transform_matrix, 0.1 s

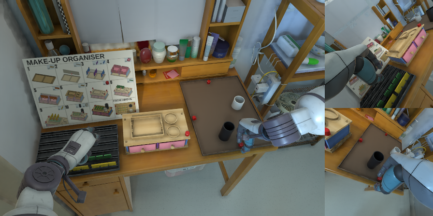R 489 -48 806, -15 6 -99, 92 -35 -16, 15, tips 21 33 153, 23 82 155, 9 55 92. L 647 506 891, 40 -13 -91, -66 65 -38, 20, tips 21 -38 153, 29 -78 155, 5 -78 154. Base. Camera 223 442 1605, 55 -26 -79, -39 -92 4
right matrix: 0.355 0.922 -0.152 0.489 0.935 -0.349 0.064 -0.048 0.006 -0.165 -0.986 0.806; gripper: 0.015; thumb: 0.021 0.033 0.153; index: 0.023 0.082 0.155; middle: 0.009 0.055 0.092
left matrix: -0.635 -0.663 0.396 0.647 -0.753 0.646 -0.127 0.506 -0.172 -0.379 -0.909 0.891; gripper: 0.020; thumb: 0.021 -0.038 0.153; index: 0.029 -0.078 0.155; middle: 0.005 -0.078 0.154
base: 0.000 0.000 0.000

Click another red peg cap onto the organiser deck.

right matrix: 0.355 0.923 -0.151 0.491 0.935 -0.349 0.064 -0.052 0.006 -0.164 -0.986 0.804; index: 0.023 0.083 0.155
left thumb: 0.021 -0.037 0.153; index: 0.029 -0.079 0.155
